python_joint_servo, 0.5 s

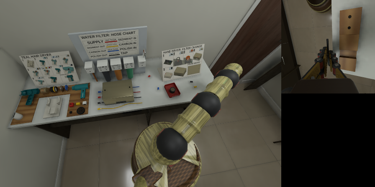R joints 78 73 13 38 -17 69 -137, 120 -756 33, -31 14 -94, 87 -36 -34, 4. Torso joints 418. Head -32 59. Camera 31 144 995, 44 -27 -86, -52 -85 0
arm.servo_j([1.353, 1.265, 0.228, 0.663, -0.300, 1.207, -2.388])
arm.gripper.move(0.004)
torso.move(0.418)
head.move(-0.551, 1.028)

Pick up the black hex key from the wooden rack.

arm.servo_j([1.299, 1.578, 0.019, 0.383, -0.419, 1.524, -2.372])
arm.gripper.move(0.000)
